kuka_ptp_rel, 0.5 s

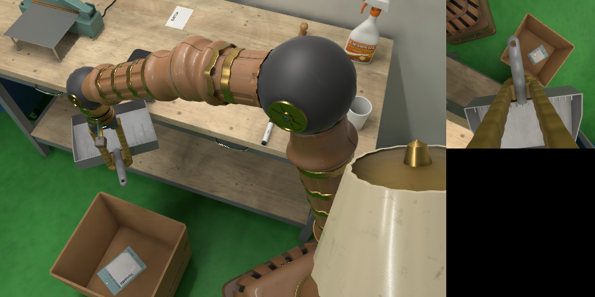R joints -35 18 108 2 54 41, 614 420 986, -2 1 -100, 12 99 1, 17. Camera -21 390 1979, 47 -23 -86, -43 -90 0

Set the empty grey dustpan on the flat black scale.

PTP_REL {A1 6.96, A2 3.92, A3 -9.40, A4 -0.81, A5 5.18, A6 9.28}
GRIP(0.4)
